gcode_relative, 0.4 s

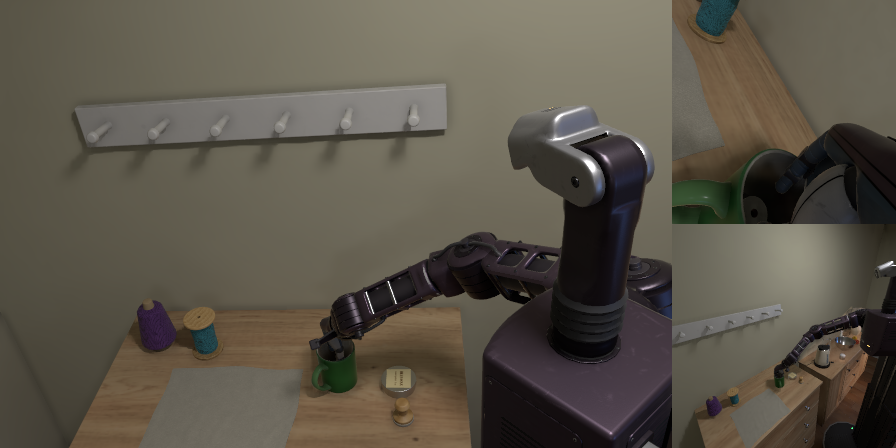R 638 -93 82, 0 0 -100, 96 -27 0, 17, tips 13 18 104, 13 57 105, 6 38 54, -9 35 48, -18 34 44. Camera -202 457 1059, 68 -48 -55, -63 -77 -11

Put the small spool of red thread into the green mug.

G91 G1 X-0.1 Y0.1 Z6.7 A0.0 B0.0 C0.0 S25.2
M100 (thumb) -0.3 -2.0 -0.1
M100 (index) -0.7 2.2 -0.5
